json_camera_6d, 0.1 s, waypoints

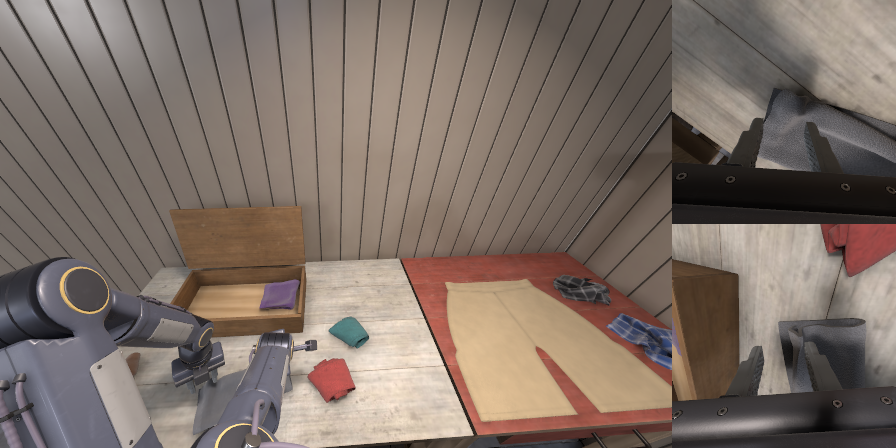R -168 402 684, -14 55 82, 27 82 -50, 43. L -372 445 630, -16 86 48, 81 -16 57, 43. Base. Camera 797, 0 -83 -56
{"right": {"position": [-0.168, 0.402, 0.684], "rotation": [0.953, -0.149, 0.266, 0.268, 0.823, -0.501], "gripper": 0.043}, "left": {"position": [-0.372, 0.445, 0.630], "rotation": [-0.566, -0.477, 0.673, 0.808, -0.161, 0.566], "gripper": 0.043}, "base": [0.000, 0.000, 0.000]}

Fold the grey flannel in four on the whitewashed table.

{"right": {"position": [-0.159, 0.393, 0.682], "rotation": [0.978, -0.091, 0.189, 0.190, 0.761, -0.620], "gripper": 0.043}, "left": {"position": [-0.363, 0.438, 0.626], "rotation": [-0.689, -0.424, 0.588, 0.716, -0.272, 0.643], "gripper": 0.043}, "base": [0.000, 0.000, 0.000]}
